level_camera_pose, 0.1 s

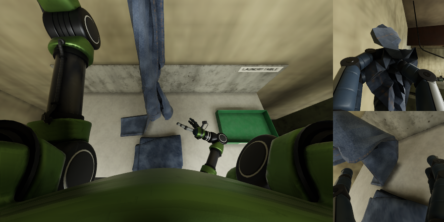R 129 717 276, -68 27 68, 66 62 41, 126, tips 0 -75 146, 12 74 147, -12 74 147. L -66 -276 379, 78 -53 34, 40 0 -92, 0, tips 0 8 142, 12 -10 145, -12 -8 144. Base. Head 0 63. Camera 985, 0 89 45, 100 0 0
R532679319432527568566562541126t500500500i500500500m500500500 L483431345578447534540500408000t500500500i500500500m500500500 B500500500 E500500

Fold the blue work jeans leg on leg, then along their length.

L484431346577446534540500408000t500484491i500514493m500512495 B498500500
